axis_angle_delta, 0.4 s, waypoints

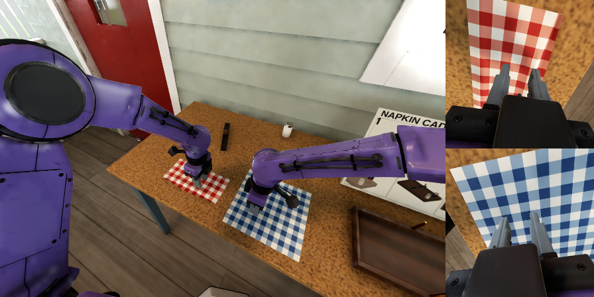R 413 -50 43, 0 1 -100, 95 -32 0, 30. L 480 157 42, 0 1 -100, -95 32 0, 29. Base. Camera 131 14 574, 70 12 -70, 17 -99 0

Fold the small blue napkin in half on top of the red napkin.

right position: -1.1 -14.8 -1.6; rotation: -0.78 0.62 -0.01 0.4
left position: -0.8 -14.9 -1.3; rotation: -1.00 0.05 -0.07 0.3
base: 0.0 0.0 0.0
